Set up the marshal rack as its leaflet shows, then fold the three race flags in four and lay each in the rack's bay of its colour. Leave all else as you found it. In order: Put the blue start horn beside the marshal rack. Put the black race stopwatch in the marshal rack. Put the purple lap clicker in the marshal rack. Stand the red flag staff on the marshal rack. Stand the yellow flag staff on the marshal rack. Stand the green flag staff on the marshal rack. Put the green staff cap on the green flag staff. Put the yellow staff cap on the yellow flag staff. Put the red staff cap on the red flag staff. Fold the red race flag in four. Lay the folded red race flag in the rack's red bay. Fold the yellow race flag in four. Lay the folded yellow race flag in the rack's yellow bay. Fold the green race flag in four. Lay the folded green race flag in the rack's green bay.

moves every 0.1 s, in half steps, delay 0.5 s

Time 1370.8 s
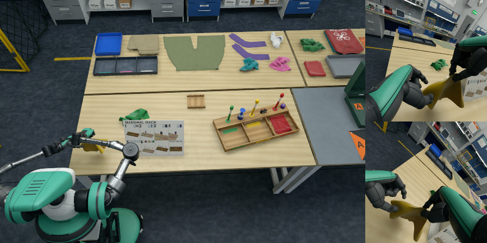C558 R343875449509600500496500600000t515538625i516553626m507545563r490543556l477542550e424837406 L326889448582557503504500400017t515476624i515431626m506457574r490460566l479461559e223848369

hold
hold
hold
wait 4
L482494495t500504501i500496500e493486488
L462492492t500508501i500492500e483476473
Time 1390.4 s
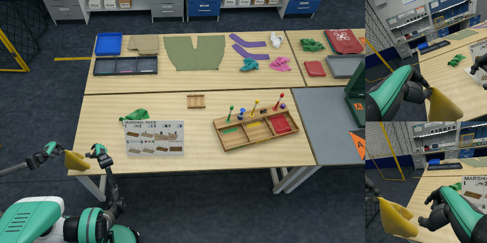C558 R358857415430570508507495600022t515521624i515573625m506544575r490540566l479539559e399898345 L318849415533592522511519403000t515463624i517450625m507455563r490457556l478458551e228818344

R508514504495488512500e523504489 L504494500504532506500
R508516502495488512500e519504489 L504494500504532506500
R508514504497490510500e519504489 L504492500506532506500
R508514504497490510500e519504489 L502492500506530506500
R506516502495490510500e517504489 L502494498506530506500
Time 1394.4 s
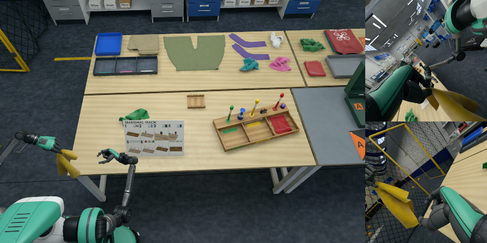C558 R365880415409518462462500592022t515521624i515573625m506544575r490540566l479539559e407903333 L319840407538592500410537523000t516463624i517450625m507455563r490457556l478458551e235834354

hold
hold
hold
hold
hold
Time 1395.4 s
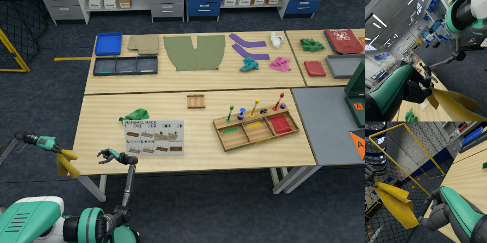C558 R365880415409518462462500592022t515521624i515573625m506544575r490540566l479539559e407903333 L319840407538592500410537523000t516462624i517450625m507455563r490457556l478458551e234834354

R472484505498478504500 L489498479502524498500
R468484500498476502500 L491496482502524498500
R466484496498476502500 L491496483500522496500
R464480492498478502500e492476530 L491498482500522498500
R464480492498478502500e501476528 L491498480500522498500
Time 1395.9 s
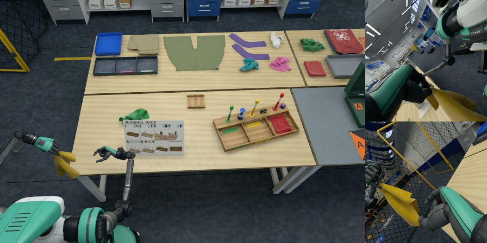C558 R360877416416515448447500585022t515521624i515573625m506544575r490540566l479539559e409899340 L316839403540592496415539536000t516462624i517450625m507455563r490457556l478458551e235834354

R466478492498478502500e498474530 L491496480502522498500
R466480492498478502500e492474530 L491496482500522498500
R464480490498478502500e495474528 L491496483500522496500
R461484488498480502500e497474524 L491498483500522496500
R459486488498480502500e495476524 L491498482500522498500
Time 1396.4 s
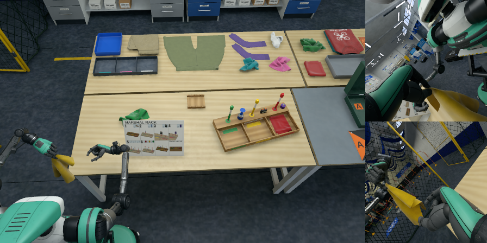C558 R352872415428512431431501572022t515521624i515573625m506544575r490540566l479539559e405893350 L314839398540591489425540553000t516462624i517450625m507455563r490457556l478458551e237835356

R457484488500482502500e493472524 L491494482500524498500
R459486486500480500500e491474524 L491496482500524498500
R463486486500482500500e489472521 L493494482500522496500
R476492491498488500500e491484514 L495498488
hold
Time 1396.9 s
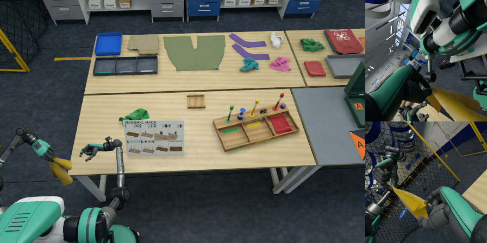C558 R343868412443509419418500558022t515521624i515573625m506544575r490540566l479539559e404887357 L312838394540590482438541567000t516462624i517450625m507455563r490457556l478458551e239836357

hold
hold
R500500500
hold
hold
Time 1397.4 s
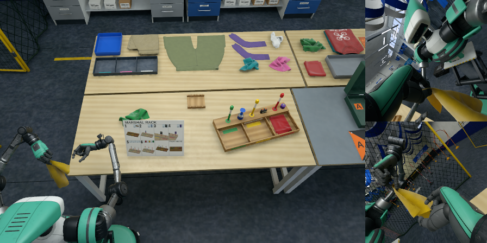C558 R335865409455509411411500545022t515521624i515573625m506544575r490540566l479539559e402880362 L310837390539589476450542576000t516462624i517450625m507455563r490457556l478458551e241836359

hold
hold
hold
hold
L500498500502502500500
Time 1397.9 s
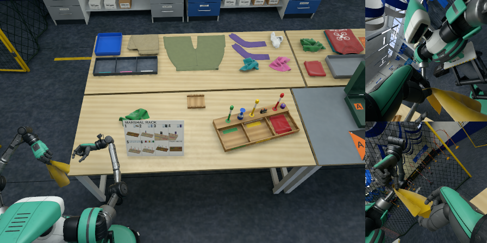C558 R335865409455509411411500546022t515521624i515573625m506544575r490540566l479539559e402880362 L310837390538589476450542576000t516462624i517450625m507455563r490457556l478458551e241836359

hold
L500498500500500500500
hold
L500500498
hold
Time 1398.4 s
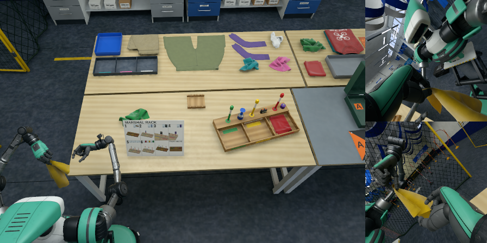C558 R335865409455509411411500546022t515521624i515573625m506544575r490540566l479539559e402880362 L310837390538589476450542576000t516462624i517450625m507455563r490457556l478458551e241836359

hold
hold
hold
hold
hold
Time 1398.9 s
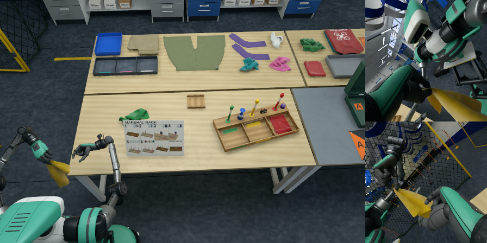C558 R335865409455509411411500546022t515521624i515573625m506544575r490540566l479539559e402880362 L310837390538589476450542576000t516462624i517450625m507455563r490457556l478458551e241836359

hold
hold
hold
hold
hold
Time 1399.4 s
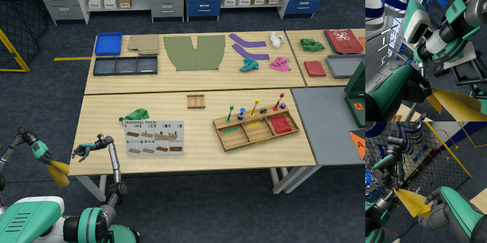C558 R335865409455509411411500546022t515521624i515573625m506544575r490540566l479539559e402880362 L310837390538589476450542576000t516462624i517450625m507455563r490457556l478458551e241836359

hold
R492498496499496490500
R482496491495492480500
R477494487493488474500e499470518
R477494487493488474500e503466520
R477494487495488474500e499466520
R477496485495488474500e491472518
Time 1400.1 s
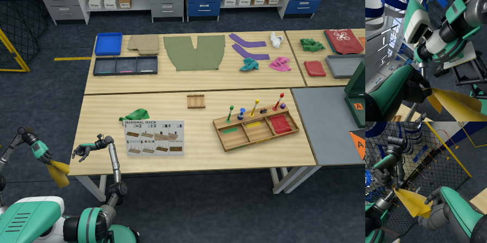C558 R335865409455509411411500546022t515521624i515573625m506544575r490540566l479539559e402880362 L310837390538589476450542576000t516462624i517450625m507455563r490457556l478458551e241836359

R477496483493488474500e489468517
R479496485493490474500e493466516
R487496489497494484500e497476510
L500500500
hold
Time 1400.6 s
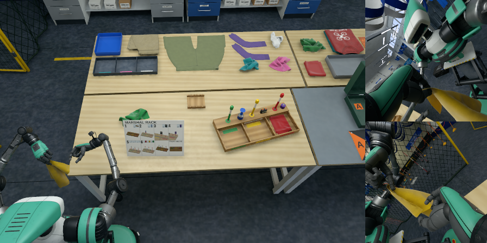C558 R330864406465512407409521537022t515521624i515573625m506544575r490540566l479539559e401873367 L310837390538589476450542576000t516462624i517450625m507455563r490457556l478458551e241836359

hold
hold
hold
hold
R498498498
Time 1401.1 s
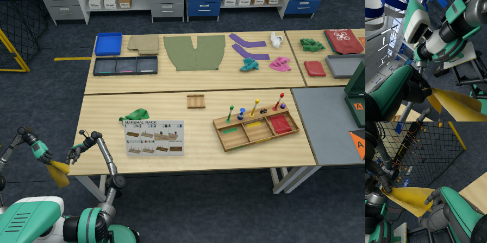C558 R326863403474514404412537529022t515521624i515573625m506544575r490540566l479539559e400868370 L310837390538589476450542576000t516462624i517450625m507455563r490457556l478458551e241836359

hold
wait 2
R499500490
R497502480
R495502474
R495502474
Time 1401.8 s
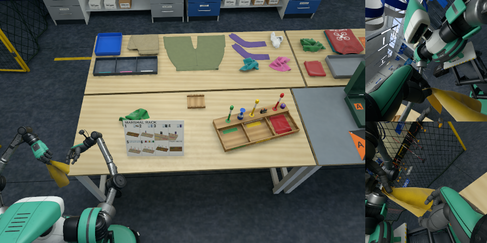C558 R326863403474514404412537529022t515521624i515573625m506544575r490540566l479539559e400868370 L310837390538589476450542576000t516462624i517450625m507455563r490457556l478458551e241836359

R493502476
R493504476
R497502484
hold
hold
Rt500502500i500498500
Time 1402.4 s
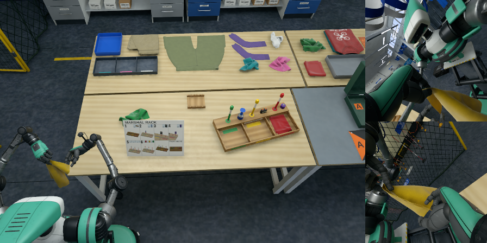C558 R325864398474514404412537530022t515521624i515573625m506544575r490540566l479539559e402871368 L310837390538589476450542576000t516462624i517450625m507455563r490457556l478458551e241836359

Rt500505500i500496500
Ri500496500
Rt500504500i500496500
Rt500501500
Rt501508498i501491498m500500499r500500499
Rt500501500i500498500r500501500
